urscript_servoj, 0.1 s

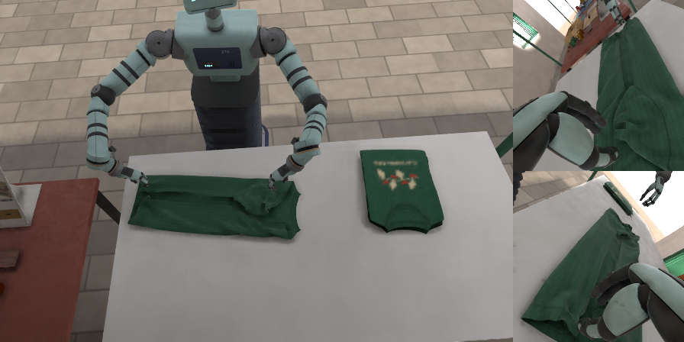R joints 59 61 -46 66 137 -87 -46, 569 -315 63, 0 1 -100, 19 98 1, 30, tips 13 18 105, 18 61 105, 3 61 105. L joints 64 44 -18 68 110 -104 -9, 625 243 160, 1 1 -100, -46 89 0, 28, tips 13 -19 104, 18 -60 105, 3 -60 105. Torso joints 215. Base. Camera 1216 211 1284, -50 -4 -87, -2 100 -4
servoj([1.0350, 1.0672, -0.7947, 1.1570, 2.3829, -1.5215, -0.8114]) # right
rq_move(159) # right
set_thumb([0.013, 0.018, 0.105]) # right
set_index([0.018, 0.061, 0.105]) # right
set_middle([0.003, 0.061, 0.105]) # right
servoj([1.1120, 0.7664, -0.3098, 1.1911, 1.9272, -1.8226, -0.1551]) # left
rq_move(166) # left
set_thumb([0.013, -0.019, 0.104]) # left
set_index([0.018, -0.060, 0.105]) # left
set_middle([0.003, -0.060, 0.105]) # left
set_torso([0.215])
set_base([0.000, 0.000, 0.0000])

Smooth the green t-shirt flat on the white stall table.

servoj([1.0517, 1.0647, -0.8017, 1.1537, 2.3708, -1.5169, -0.7869]) # right
set_middle([0.004, 0.061, 0.106]) # right
servoj([1.0483, 0.8433, -0.2927, 1.3203, 1.9914, -1.8451, -0.0780]) # left
set_index([0.018, -0.060, 0.106]) # left
set_middle([0.003, -0.060, 0.106]) # left
set_base([0.000, 0.000, -0.0002])
